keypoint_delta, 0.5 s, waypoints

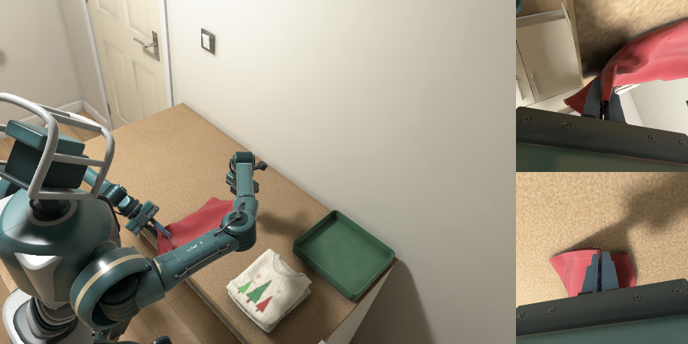R 28 1006 945, 2 99 13, 78 7 -62, 3. L -219 1049 801, 78 54 -31, 60 -53 60, 7. Base. Camera 1097, 6 67 74, 100 -9 0

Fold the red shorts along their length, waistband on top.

R455441505513498507507498513 L500499501498503497503498502 B500500500
